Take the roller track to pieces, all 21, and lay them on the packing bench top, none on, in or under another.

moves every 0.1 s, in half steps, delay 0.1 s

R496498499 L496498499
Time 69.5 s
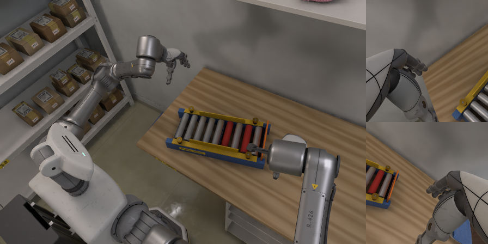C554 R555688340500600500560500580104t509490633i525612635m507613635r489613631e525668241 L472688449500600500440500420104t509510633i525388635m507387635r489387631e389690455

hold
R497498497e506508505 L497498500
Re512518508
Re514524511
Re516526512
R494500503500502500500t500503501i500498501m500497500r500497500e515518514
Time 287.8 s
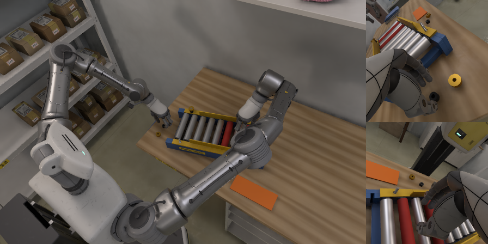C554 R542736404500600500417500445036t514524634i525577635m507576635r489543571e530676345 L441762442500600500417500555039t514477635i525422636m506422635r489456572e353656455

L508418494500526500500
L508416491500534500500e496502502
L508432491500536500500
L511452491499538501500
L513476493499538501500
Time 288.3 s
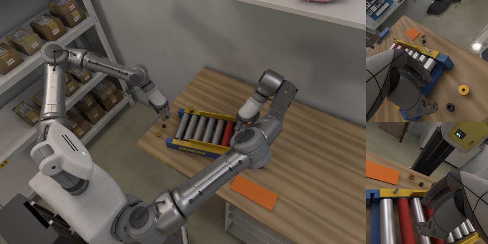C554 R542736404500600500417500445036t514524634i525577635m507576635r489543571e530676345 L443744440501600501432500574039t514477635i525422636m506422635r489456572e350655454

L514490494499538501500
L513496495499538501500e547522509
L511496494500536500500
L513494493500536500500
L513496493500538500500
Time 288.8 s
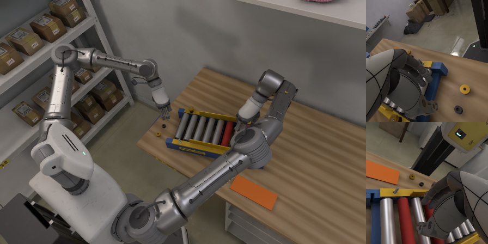C554 R542736405500600500417500445036t514524634i525577635m507576635r489543571e530676345 L446741439500600500461500592039t514477635i525422636m506422635r489456572e358660456

L511498494501538501500e552516503
L511496494501536501500
L513496493500536500500
L513496493500536500500
L513496493500536500500e554512493
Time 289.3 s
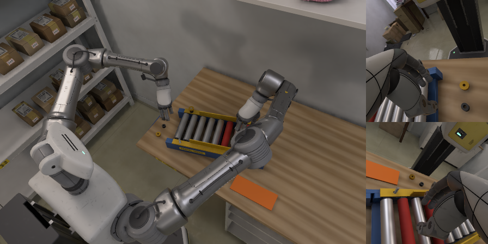C554 R542736404500600500417500445036t514524634i525577635m507576635r489543571e530675345 L450740438500600500498500600039t514477635i525422636m506422635r489456572e372665457

L514496494501538501500
L513496493501538501500
L511494494500536500500
L508496494500536500500
L510496493501536501500e548506487
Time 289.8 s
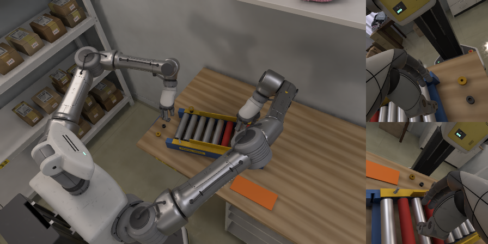C554 R542736404500600500417500445036t514524634i525577635m507576635r489543571e530676345 L453739436500600500528500596039t514477635i525422636m506422635r489456572e381667455

L511496494501536501500
L514496494500536500500
L511498494500538500500
L510498493503538500500e543506483
L510496493503536500500
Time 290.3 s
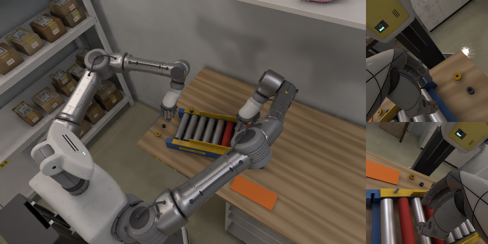C554 R542736404500600500417500445036t514524634i525577635m507576635r489543571e530676345 L457739435500600499559501581039t514477635i525422636m506422635r489456572e392669452

L513494493500536500500
L511494494500538500500
L510496495500538500500e536504485
L510496495500536500500
L511496494501536499500e535490478
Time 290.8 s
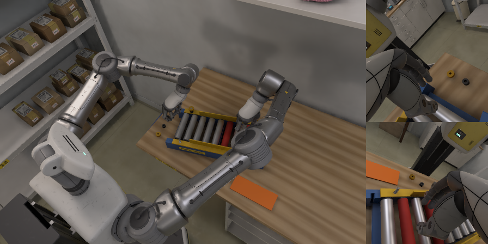C554 R542736404500600500417500445036t514524634i525577635m507576635r489543571e530676345 L460738434500600499583500556039t514477635i525422636m506422635r489456572e400669448

L511498494503536500500e535482475
L511496494503536500500e533484476
L511496494500536500500e530484477
L508498494500534500500e528484477
L506494497501524499500
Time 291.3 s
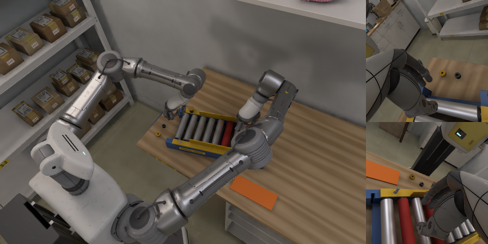C554 R542737404500600500417500445036t514524634i525577635m507576635r489543571e530676345 L464738433500600500597500526039t514477635i525422636m506422635r489456572e408665443

L501496496501514499500
L497498497500506500500
hold
hold
hold
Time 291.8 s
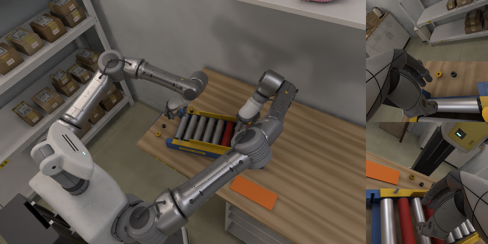C554 R542736404500600500417500445036t514524634i525577635m507576635r489543571e530675345 L465737432500600500599500513039t514477635i525422636m506422635r489456572e409663441

hold
hold
hold
L494498500
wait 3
B503500500
B511500500
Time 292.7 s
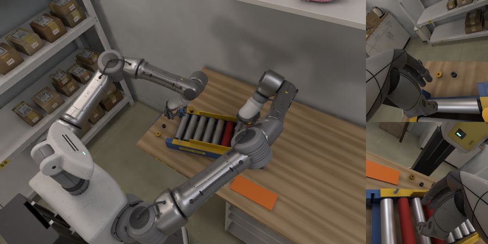C554 R542736404500600500417500445036t514524634i525577635m507576635r489543571e530675345 L465737432500600500599500514039t514477635i525422636m506422635r489456572e409663441

B522500500
B532500500
B538500499
B539500499
B536500500
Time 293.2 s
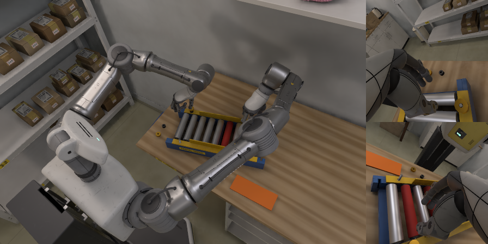C554 R553737418500600500416500445036t514524634i525577635m507576635r489543571e540676358 L476738446500600500599500513039t514477635i525422636m506422635r489456572e420663454

B530500500
B520500500
hold
hold
hold
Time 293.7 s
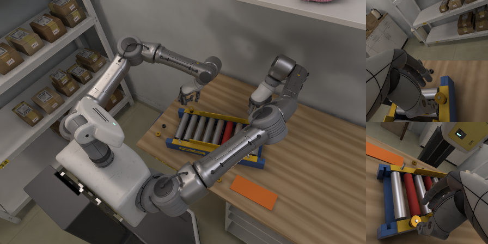C554 R558736424500600500416500445036t514524634i525577635m507576635r489543571e546675364 L480737452500600500599500513039t514477635i525422636m506422635r489456572e424662461

hold
hold
hold
hold
hold
